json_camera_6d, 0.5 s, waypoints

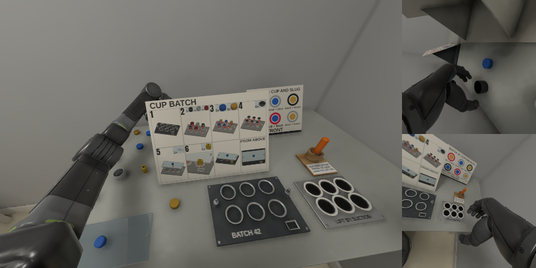R 363 81 125, 4 76 65, 29 -63 72, 60, tips 15 10 124, 21 85 126, 4 85 125, -12 85 122, -27 83 111. L -79 -74 717, 21 34 92, -94 -19 29, 60, tips 15 -10 125, 24 -84 126, 6 -84 125, -10 -40 66, -22 -39 59. Base. Camera 461, -5 -76 -65
{"right": {"position": [0.363, 0.081, 0.125], "rotation": [-0.955, -0.157, 0.250, 0.292, -0.630, 0.719], "gripper": 0.060, "thumb": [0.015, 0.010, 0.124], "index": [0.021, 0.085, 0.126], "middle": [0.004, 0.085, 0.125], "ring": [-0.012, 0.085, 0.122], "little": [-0.027, 0.083, 0.111]}, "left": {"position": [-0.079, -0.074, 0.717], "rotation": [-0.274, 0.919, -0.282, -0.938, -0.192, 0.288], "gripper": 0.060, "thumb": [0.015, -0.010, 0.125], "index": [0.024, -0.084, 0.126], "middle": [0.006, -0.084, 0.125], "ring": [-0.010, -0.040, 0.066], "little": [-0.022, -0.039, 0.059]}, "base": [0.000, 0.000, 0.000]}

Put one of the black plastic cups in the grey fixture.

{"right": {"position": [0.363, 0.080, 0.124], "rotation": [-0.955, -0.155, 0.252, 0.292, -0.628, 0.721], "gripper": 0.060, "thumb": [0.015, 0.009, 0.124], "index": [0.021, 0.084, 0.126], "middle": [0.004, 0.085, 0.125], "ring": [-0.012, 0.085, 0.122], "little": [-0.027, 0.087, 0.109]}, "left": {"position": [-0.077, -0.072, 0.718], "rotation": [-0.274, 0.919, -0.282, -0.938, -0.191, 0.287], "gripper": 0.051, "thumb": [0.015, -0.015, 0.125], "index": [0.024, -0.080, 0.126], "middle": [0.006, -0.079, 0.125], "ring": [-0.010, -0.040, 0.065], "little": [-0.021, -0.039, 0.060]}, "base": [0.000, 0.000, 0.000]}
